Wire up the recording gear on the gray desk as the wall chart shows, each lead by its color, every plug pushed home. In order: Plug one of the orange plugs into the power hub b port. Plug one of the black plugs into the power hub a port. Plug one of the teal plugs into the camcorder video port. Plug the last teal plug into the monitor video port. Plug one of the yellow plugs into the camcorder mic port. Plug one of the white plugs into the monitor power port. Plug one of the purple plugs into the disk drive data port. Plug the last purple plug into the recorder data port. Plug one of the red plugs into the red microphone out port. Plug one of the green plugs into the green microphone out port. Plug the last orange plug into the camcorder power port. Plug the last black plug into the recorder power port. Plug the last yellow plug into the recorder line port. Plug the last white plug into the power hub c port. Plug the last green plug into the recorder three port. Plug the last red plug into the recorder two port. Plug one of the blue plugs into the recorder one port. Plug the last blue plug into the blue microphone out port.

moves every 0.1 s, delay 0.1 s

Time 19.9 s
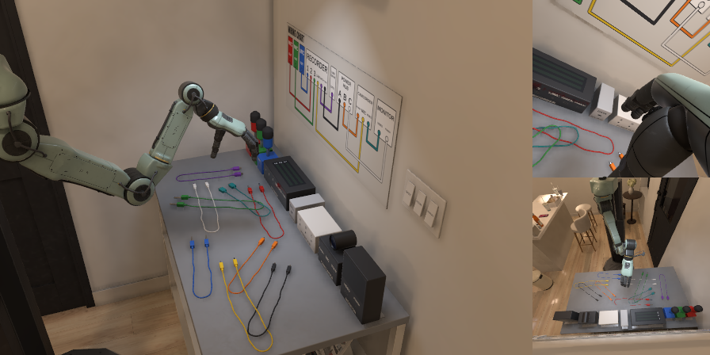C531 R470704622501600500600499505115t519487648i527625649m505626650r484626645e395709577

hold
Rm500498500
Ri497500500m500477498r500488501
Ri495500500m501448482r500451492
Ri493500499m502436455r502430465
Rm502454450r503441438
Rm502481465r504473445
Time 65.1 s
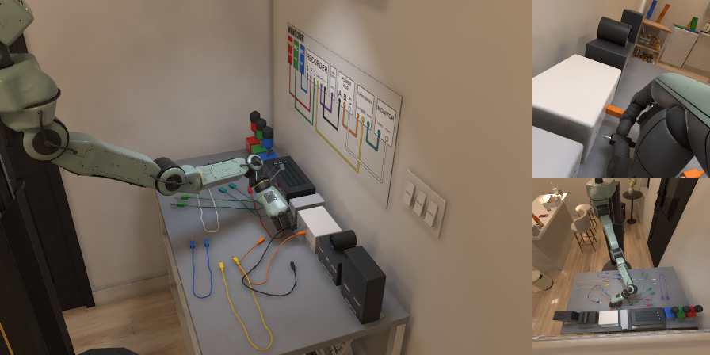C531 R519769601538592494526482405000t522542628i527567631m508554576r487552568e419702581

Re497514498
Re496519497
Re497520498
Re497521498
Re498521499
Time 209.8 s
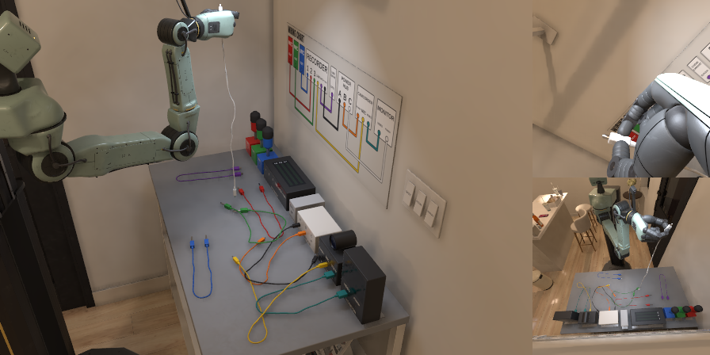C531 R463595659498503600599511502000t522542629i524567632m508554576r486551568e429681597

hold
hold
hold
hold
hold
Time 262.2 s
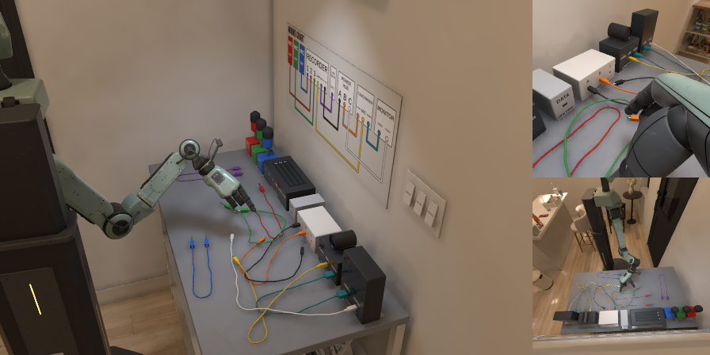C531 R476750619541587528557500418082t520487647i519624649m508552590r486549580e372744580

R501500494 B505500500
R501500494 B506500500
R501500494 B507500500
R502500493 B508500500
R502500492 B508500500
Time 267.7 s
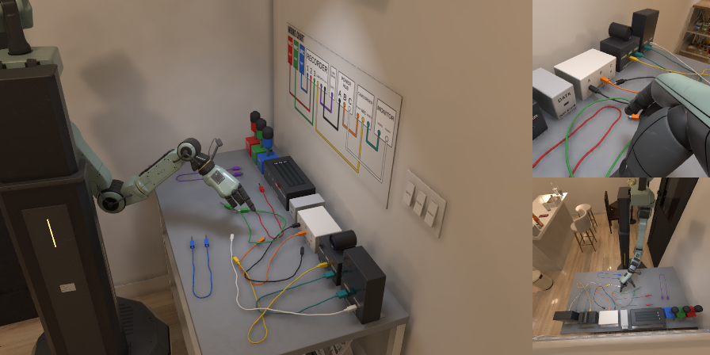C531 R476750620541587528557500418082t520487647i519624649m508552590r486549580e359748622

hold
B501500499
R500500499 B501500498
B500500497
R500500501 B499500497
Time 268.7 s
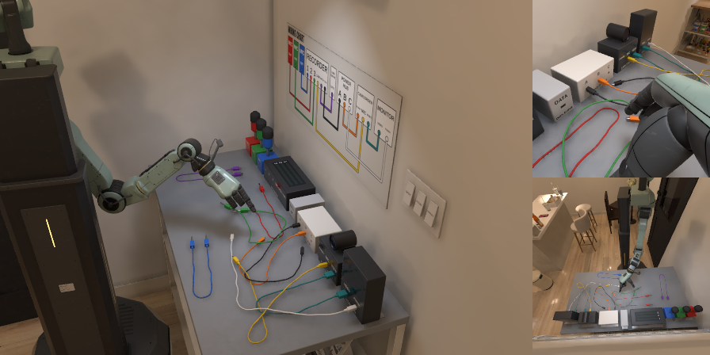C531 R476750618541587528556500417082t520487647i519624649m508552590r486549580e360748622

R499500505500499500500 B500500493
R499500506 B500500492
R499500508500498500500 B500500492
R499500508 B500500491
R499500508500498500500 B500500491
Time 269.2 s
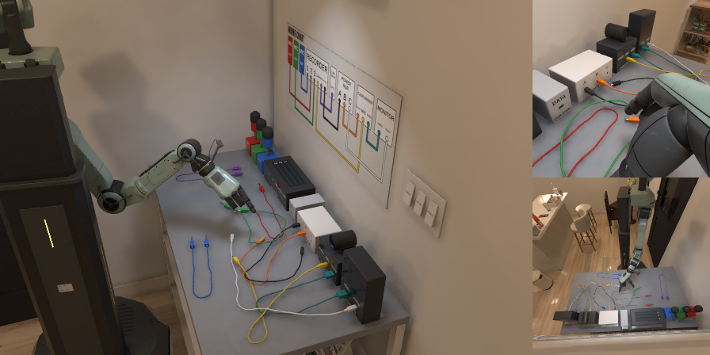C531 R476750617541587527556500417082t520487647i519624649m508552590r486549580e360748622

R499500509 B500500490
R499500510501498500500 B500500489
R499500511501498500500 B500500489
R499500511500498500500 B500500489
R498500512500498500500 B500500488
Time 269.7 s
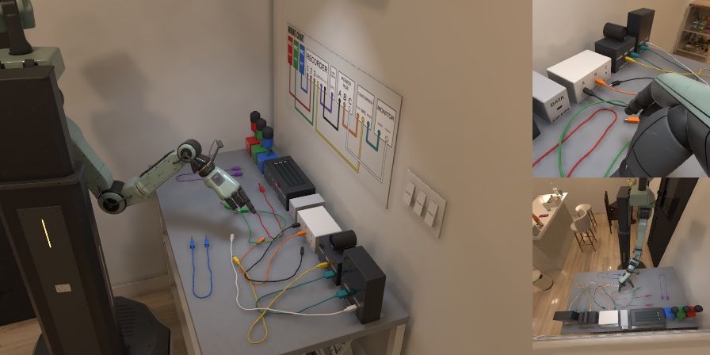C531 R476750616541587528555500417082t520487647i519624649m508552590r486549580e360748622

R498500512500498500500 B500500487
R499500513500497500500 B500500486
R499499513500497500500 B500500486
R499499514500497500500 B500500486
R499500515500497500500 B500500485
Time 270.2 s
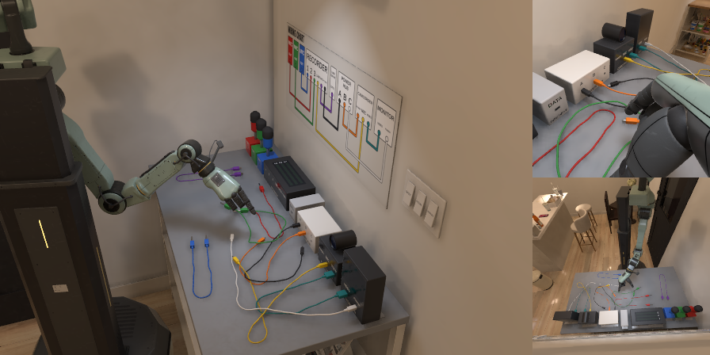C531 R476750615541587527555500416082t520487647i519624649m508552590r486549580e360749622

R498500515500497500500 B500500484
R498500515500497500500 B500500484
R498500517500497500500 B500500484
R498500518500497500500 B500500483
R498500517500497500500 B500500482
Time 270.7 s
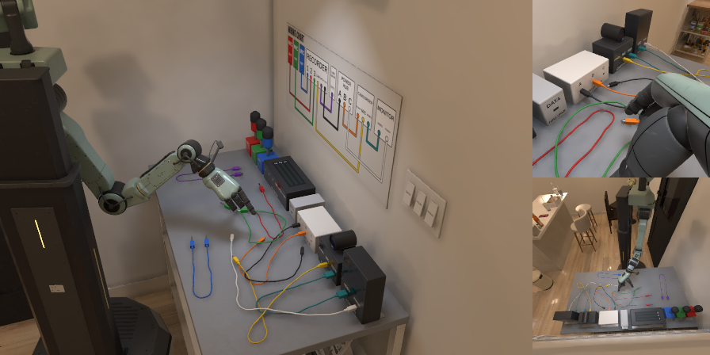C531 R476750615542587527554500416082t520487647i519624649m508552590r486549580e361749622

R499500517501496500500 B500500482
R499500518501496500500 B500500482
R498499519500496500500 B500500481
R497499520500496500500 B500500480
R498500520500497500500 B500500480
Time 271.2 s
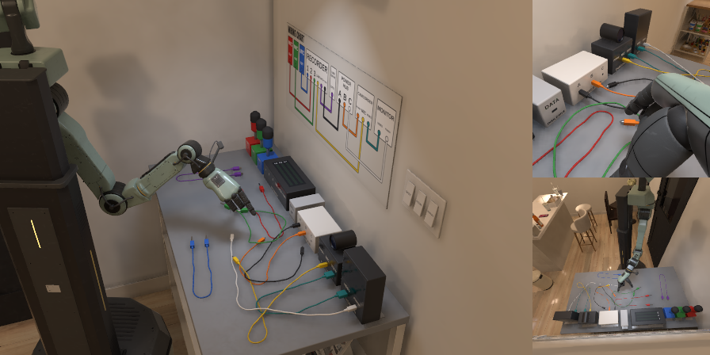C531 R477749614542587527554500416082t520487647i519624649m508552590r486549580e361749621

R498500521500496500500 B500500480
R498500521500496500500 B500500480
R498500521500496500500 B500500479
R498500521501496500500 B500500479
R498500522501495500500 B500500479
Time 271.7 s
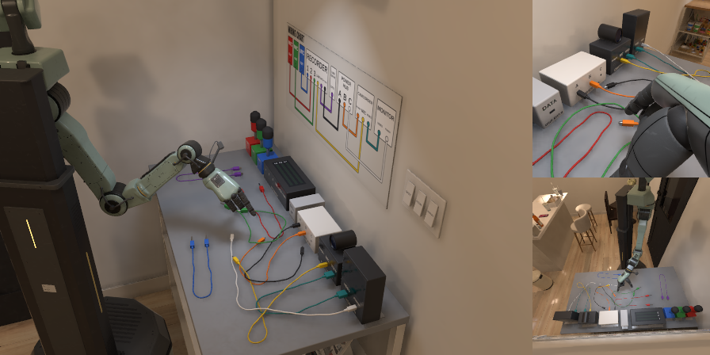C531 R477750613542587526553500415082t520487647i519624649m508552590r486549580e361750621

R498500523500495500500 B500500478
R498500523500496500500 B500500478
R498500523500496500500 B500500477
R498500523500495500500 B500500477
R497500523500495500500 B500500477
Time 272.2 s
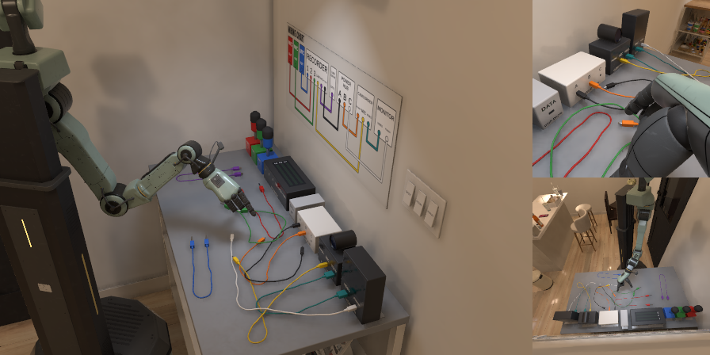C531 R477750612542587526553500415082t520487647i519624649m508552590r486549580e362750621

R497500524501496500500 B500500477
R498500525501496500500 B500500477
R498500525500495500500 B500500477
R498500525500495500500 B500500476
R498499525500495500500 B500500475
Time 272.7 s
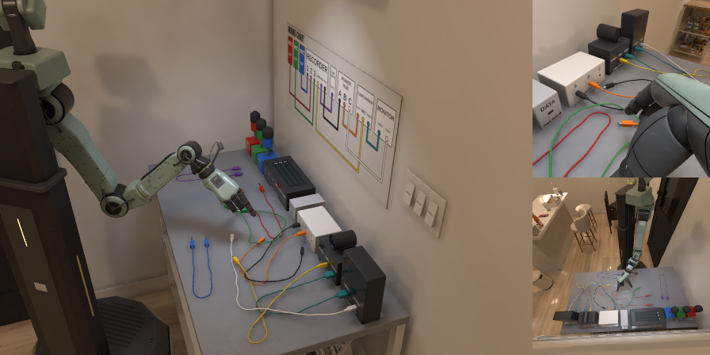C531 R477750612542587526553500415082t520487647i519624649m508552590r486549580e362751620

R498499525501495500500 B500500476
R498500526501495500500 B500500476
R498500526500495500500 B500500476
R497500526500495500500 B500500475
R497500525500495500500 B500500475
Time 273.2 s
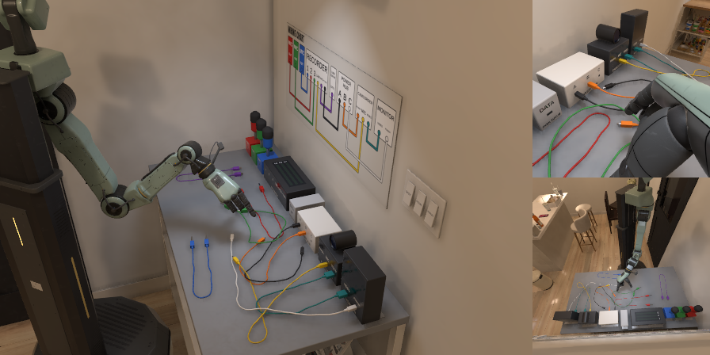C531 R477750612542587526553500415082t520487647i519624649m508552590r486549580e363751620

R498500525500495500500 B500500475
R498500527501495500500 B500500475
R498500527501495500500 B500500475
R498500526500494500500 B500500475
R497500527500494500500 B500500475
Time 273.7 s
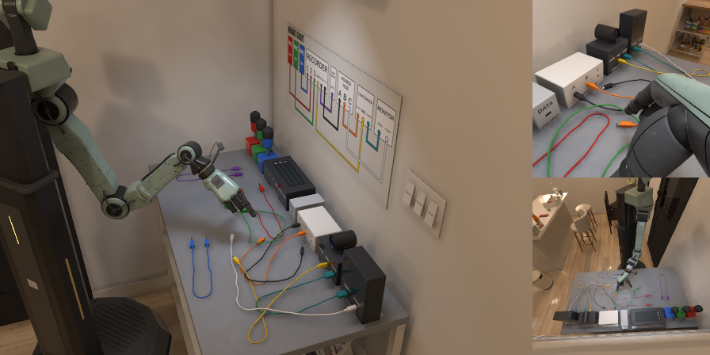C531 R477750611543587526552500415082t520487647i519624649m508552590r486549580e363752619

R497500527501495500500 B500500476
R498500526501495500500 B500500476
R498499526500495500500 B500500475
R498499526500495500500 B500500475
R498500526500495500500 B500500475
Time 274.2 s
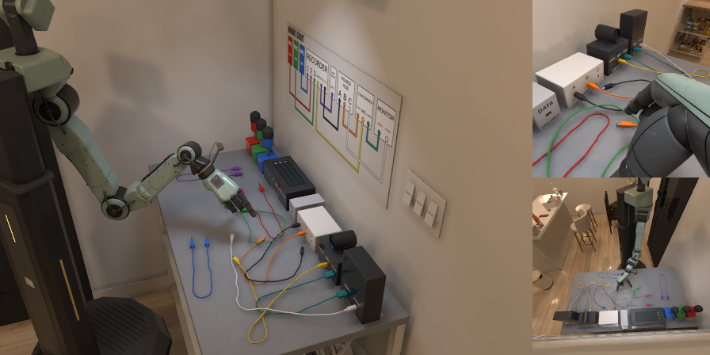C531 R477749611543587526552499415082t520487647i519624649m508552590r486549580e363752618

R498500526500495500500 B500500475
R498500526501495500500 B500500476
R497500526501495501500 B500500476
R497500526500495501500 B500500476
R498500526500495500500 B500500476
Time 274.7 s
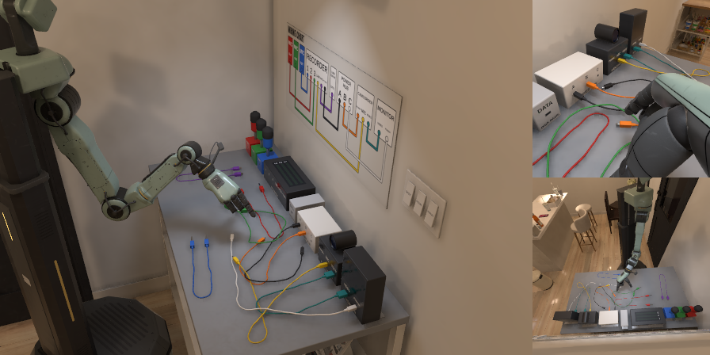C531 R477750611542587526552500415082t520487647i519624649m508552590r486549580e364753618

R498500526500495500500 B500500476
R498500525500495500500 B500500476
R498500525501495500500 B500500477
R498500525501495500500 B500500477
R498500525500495500500 B500500477
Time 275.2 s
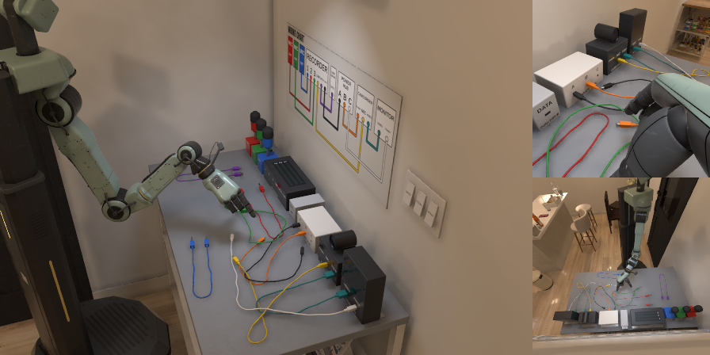C531 R477750611542587526552500415082t520487647i519624649m508552590r486549580e364753617

R498500525500495500500 B500500477
R498500524500495500500 B500500478
R498500524501495500500 B500500478
R498500524501495500500 B500500479
R498500523500495500500 B500500479
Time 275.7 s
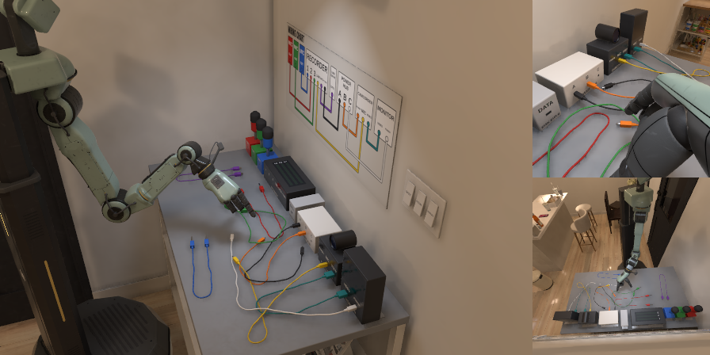C531 R477750611542587526553500415082t520487647i519624649m508552590r486549580e364753616

R498500523500496500500 B500500479
R498500523500496500500 B500500479
R498500522500496500500 B500500480
R498500522501496500500 B500500480
R498500521501496500500 B500500480
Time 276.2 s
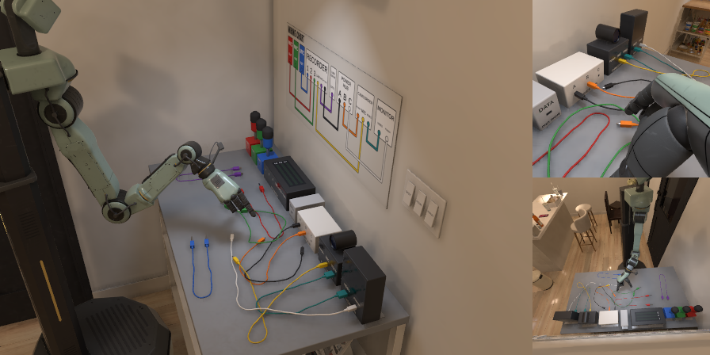C531 R477750612542587526552499415082t520487647i519624649m508552590r486549580e364754615

R499499521500495500500 B500500481
R499499521500495500500 B500500482
R498500520500496500500 B500500482
R498500520500496500500 B500500482
R498500519501496500500 B500500483
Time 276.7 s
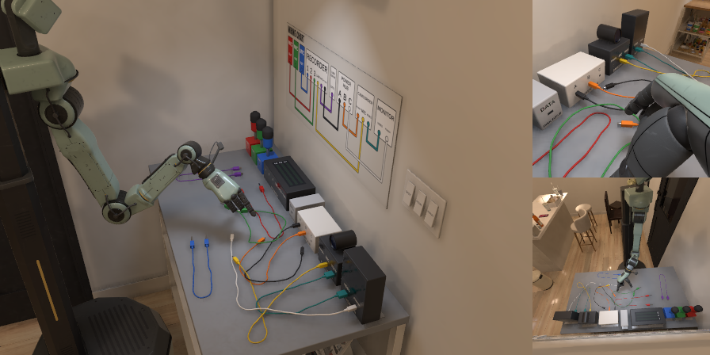C531 R477750612542587526553499415082t520487647i519624649m508552590r486549580e364754614

R498500519501497500500 B500500483
R499500518500497500500 B500500483
R499500518500496500500 B500500484
R499500518500496500500 B500500485
R499500517500497500500 B500500486
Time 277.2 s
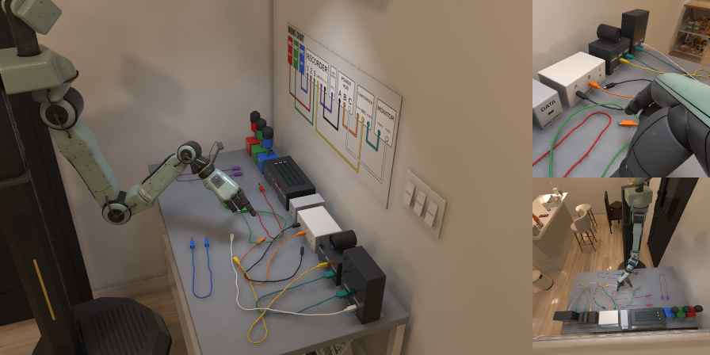C531 R477750613542587526553500415082t520487647i519624649m508552590r486549580e365754613

R499500516501497500500 B500500486
R498500516501497500500 B500500486
R498500515500497500500 B500500487
R499500514500497500500 B500500488
R499500514500497500500 B500500488
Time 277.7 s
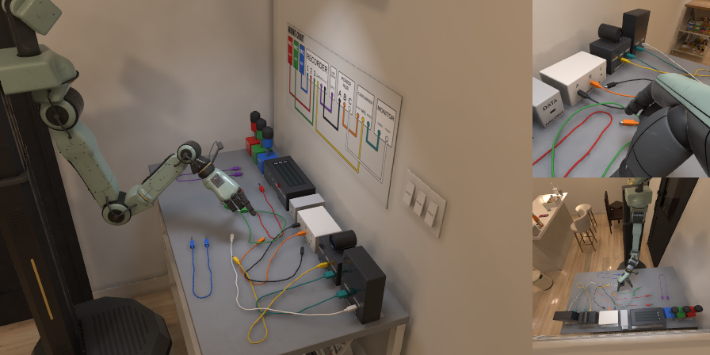C531 R476750613542587526554500416082t520487647i519624649m508552590r486549580e365754613

R499500514500497500500 B500500488
R499499513 B500500489
R499499511500498500500 B500500490
R499500511500497500500 B500500490
R499500511 B500500491
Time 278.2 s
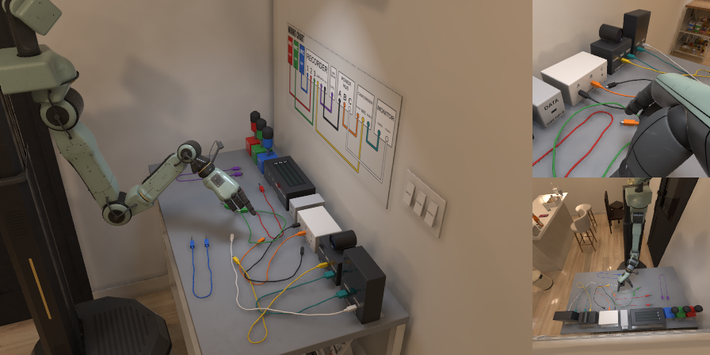C531 R477750614542587526554499416082t520487647i519624649m508552590r486549580e365754612

R499500511501498500500 B500500492
R499500510 B500500492
R499500509500498500500 B500500493
R500500508500498500500 B500500494
R500500508500498500500 B500500494
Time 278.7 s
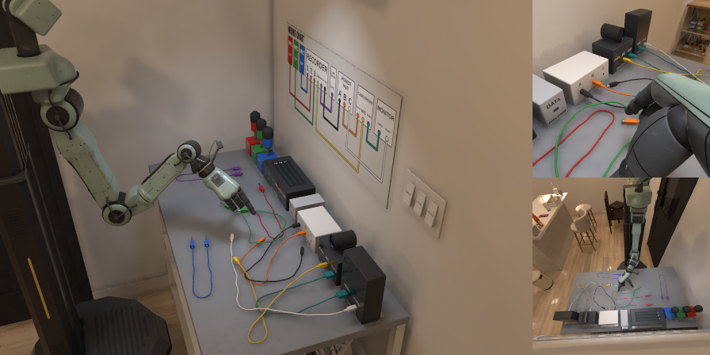C531 R476750615542587527554500416082t520487647i519624649m508552590r486549580e365754612

R499500507 B500500495
R499500506500499500500 B500500496
R499500505500499500500 B500500496
R500500504500499500500 B500500496
R500500504
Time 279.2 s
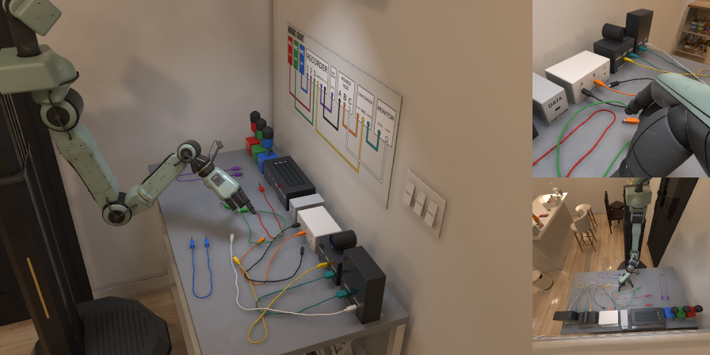C531 R476750615542587527555500416082t520487647i519624649m508552590r486549580e365754612

R500499504 B500500498
R500499503500499500500
R499500503
R499500502
R500500502
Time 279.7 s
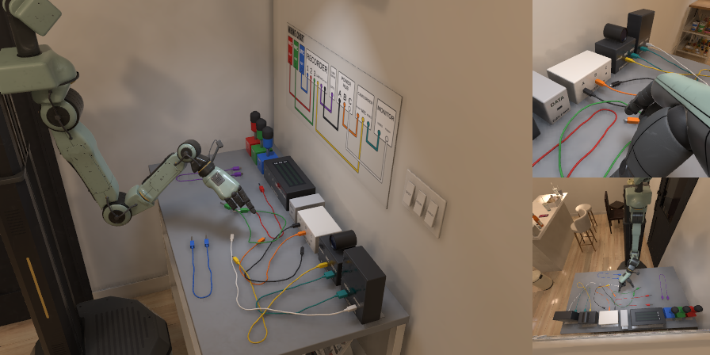C531 R476750616542587527555500417082t520487647i519624649m508552590r486549580e365754612

hold
hold
hold
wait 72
R499500505t500508501i500496501
R498501512500501500500t500512501i500493501
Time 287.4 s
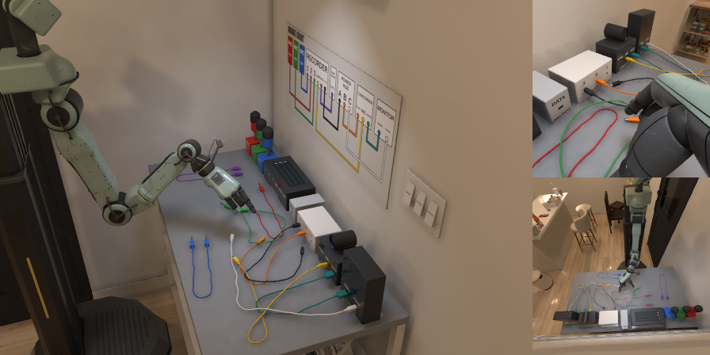C531 R476750617542587527555500417082t520487647i519623649m508552590r486549580e365754612

R496502521499502501500t500513501i500491501
R494503530499503502500t500512500i500493499
R494503537499503502500t500511500
R493503541499503501500t500510499
R493503543499503502500t500510493i500497499
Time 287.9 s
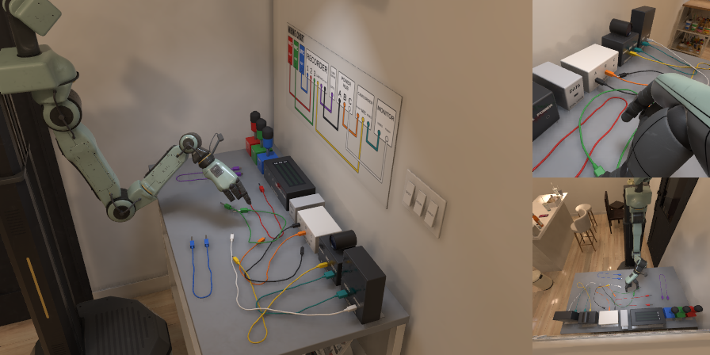C531 R474751630541588524552500414056t520505649i520609651m508552590r486549580e366754617

R493503543499503502500t501511485i500493500
R493504542499503502500t502510483i500490496
R493505542499503502500t501505488i500490490
R493504543499503502500t501505494i501490485
R493504544499503502500t500507498i502491485
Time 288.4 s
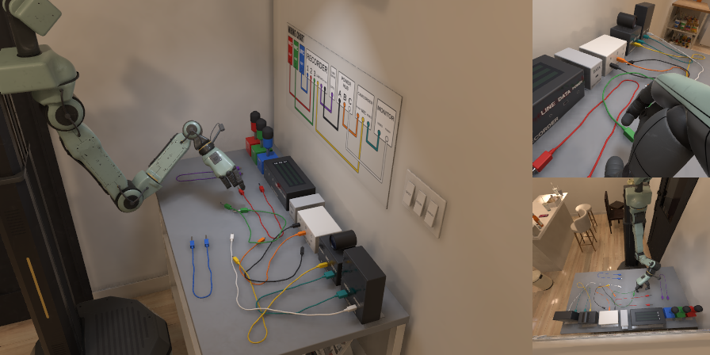C531 R470753654540590519546498411034t522522631i520597645m508552590r486549580e369751628

R493504543499503502500i502491491
R493503542499503502500t500506499i502491496
R492503542500503502500t500505499i501492499
R492504543500503502500
R492505542499503502500t500497500i500496499m500500499
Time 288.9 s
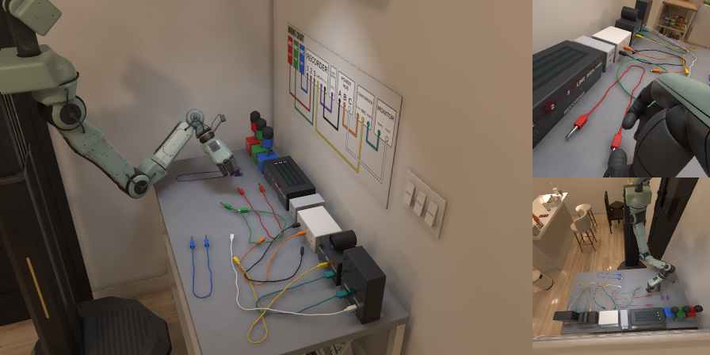C531 R465755680539591514539498408017t522531628i523581631m508552590r486549580e373745642

R494506542499503502500t501502498i502491497m500500497r500500497
R496511541499503502500t500499500i500499500m500501500r500499500
R499515540498503502500t500501500i500501500m500500501r500500501
R500515538498503502500t500501501i499504501
R499514535499504502500
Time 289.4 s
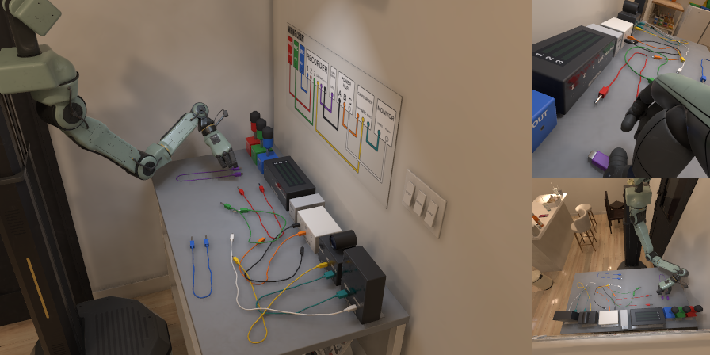C531 R463762703536593508532495406015t522531628i523578630m508552589r486548580e377735658

R499515529499503502500i500501501
R499518524500502502500
R499517515500501501500
R500512505
R501507500
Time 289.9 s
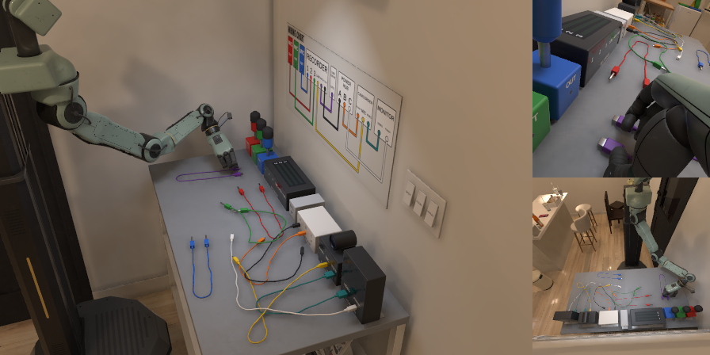C531 R463770715534594503528493404014t522533628i523580631m508552590r486549580e382724670

R500503499
hold
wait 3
R500500500
R500501501
R499502501
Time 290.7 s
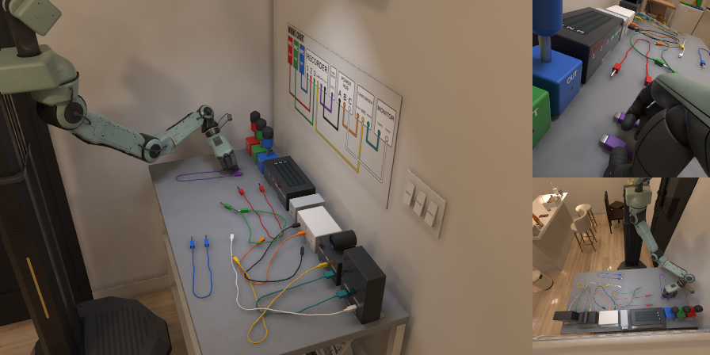C531 R463772716534594504528494404014t522533628i523580631m508552590r486549580e382724670

R499503501
R499503501
R499503501
R499503501499501500500
R499502502
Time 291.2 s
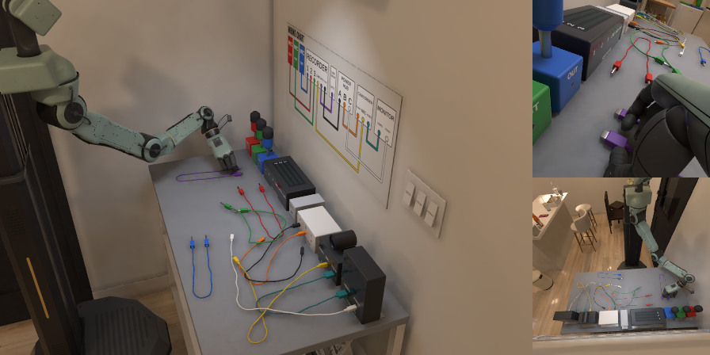C531 R462774716534594504528494404014t522533628i523580631m508552590r486549580e381724671

R500501503500500500500
R500501503
R499501503
R499500503
R499500503501500500500
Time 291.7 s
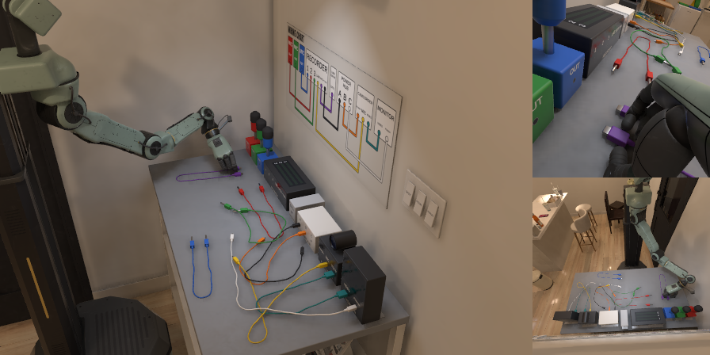C531 R462775717534594503527493404014t522533628i523580631m508552590r486549580e382722672

R500501502502500500500
R500502501502500501500
R500502500502500501500
R500501500502500500500
hold
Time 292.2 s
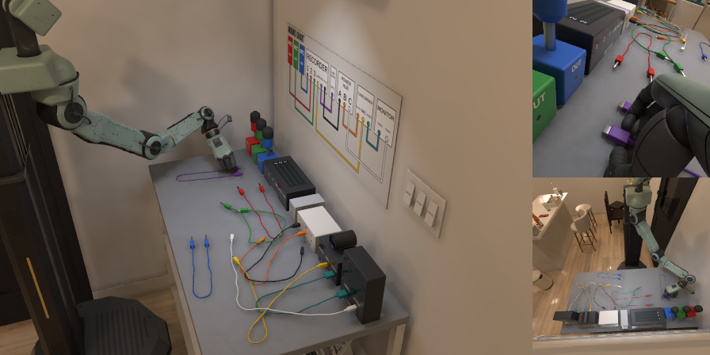C531 R462775719534594506527496404014t522533628i523580631m508552590r486549580e382722672

hold
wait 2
R500501500
R500502500
hold
hold
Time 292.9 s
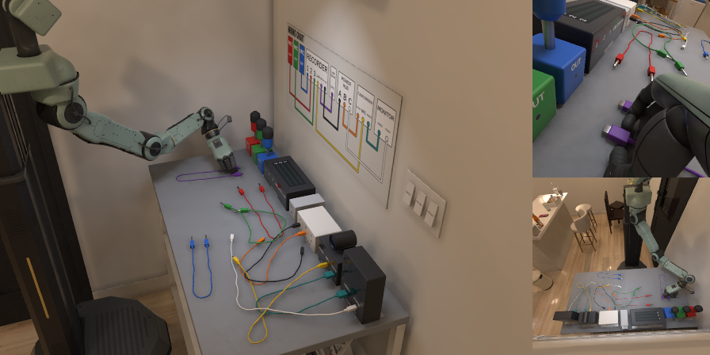C531 R462776719534594507527497404014t522533628i523580631m508552590r486549580e382722672

R500500500i500499500
Rt500504500i500496500
Rt500505500i500495500
Ri500495500
Ri501495500
Rt500501500i501495500
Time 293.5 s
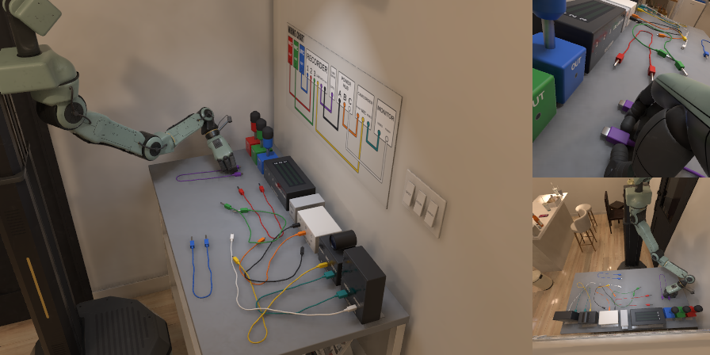C531 R462776719534594507527497404008t522537628i524575631m508552590r486549580e382722672

Rt500501500i501495500
Rt500501499i500496498m500500499r500500499
R500501500t501509495i501491494m500500497r500500496
Rt502515492i503486491m500500496
R500501500t502515493i503486492m500500496r500500496
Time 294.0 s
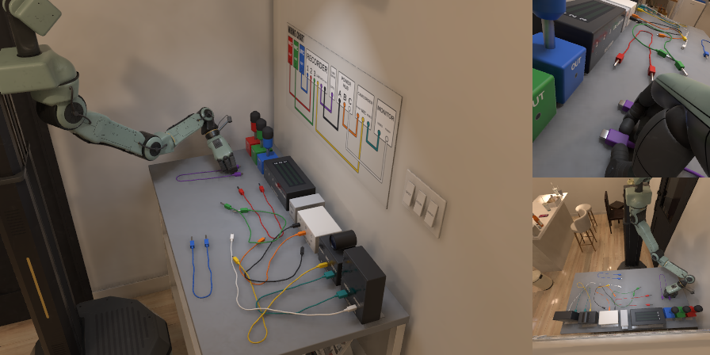C531 R462776719534594507527497404004t522538628i524571630m508552588r486549579e382722672

R500501500t502517493i503484492m500500496r500500497
R500502500m500500496r500500497
Ri502484491m500500496r500500497
Rm500500496r500501497
R500502500
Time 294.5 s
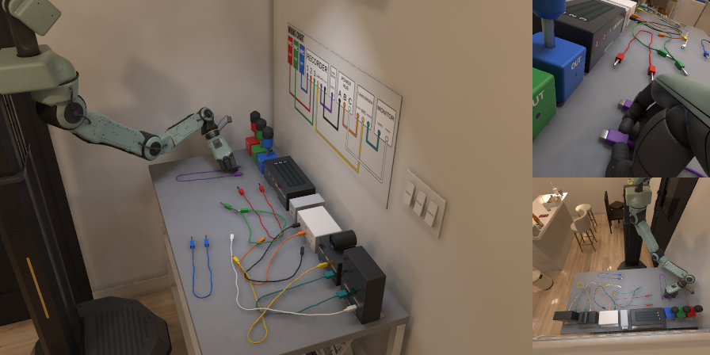C531 R462776719534594507527497404004t522539628i524571631m508552582r486549573e382722672

Rm500500497r500501497
R500501499
Rm500501497r500501497
hold
R500502500
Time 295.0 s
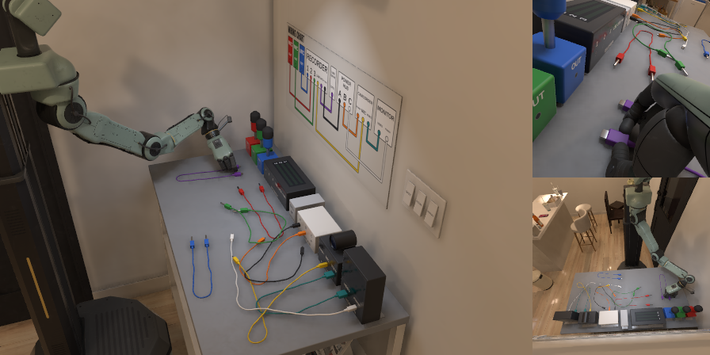C531 R462776719534594507527497404004t522539628i524571631m508553577r486550568e382722672

hold
R500501500
hold
hold
R500497499
R500492499
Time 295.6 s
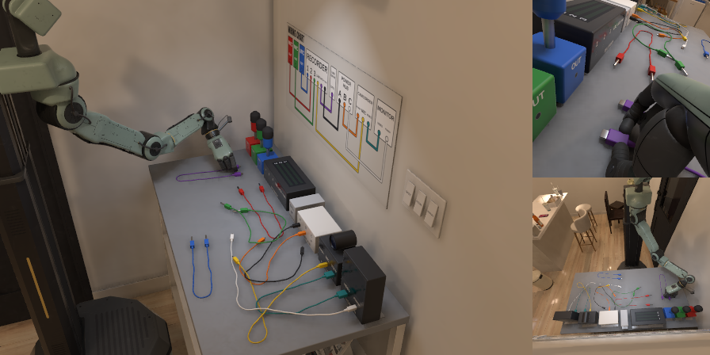C531 R462776719534594507527497404004t522539628i524571631m508553576r486551568e382722672

R500484500
R500478499
R502475495
R504475490500501499500
R506478484501502497500
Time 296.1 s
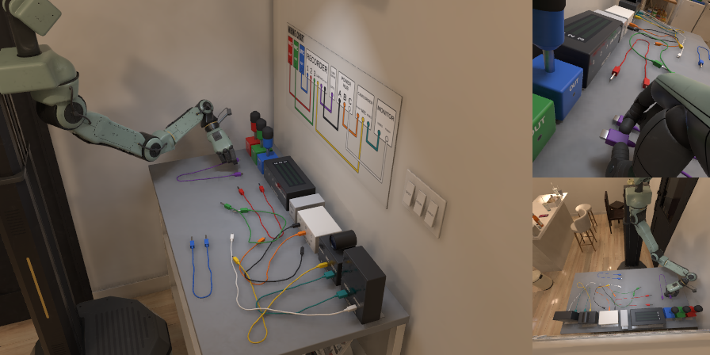C531 R462767718534594507527497404004t522539628i524571631m508553576r486551568e382723671

R508481479501503496500
R509483476501504496500
R509483475501503496500
R510483474501503495500
R510483474501504495500
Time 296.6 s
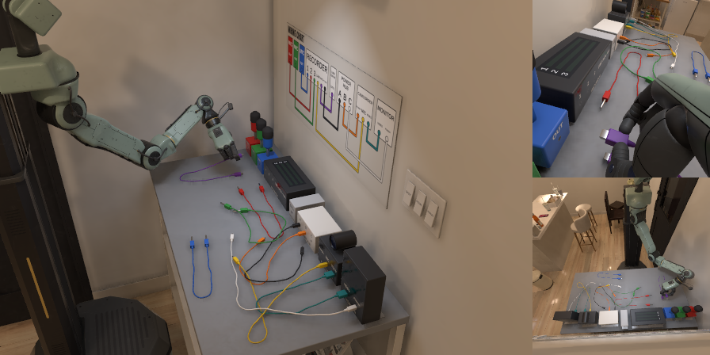C531 R467755705541591508522498402004t522539628i524571631m508553576r486551568e382728665

R509483475501504495500
R509484475500503495500
R510484476500503496500
R510485475501504496500
R510489474501503496500
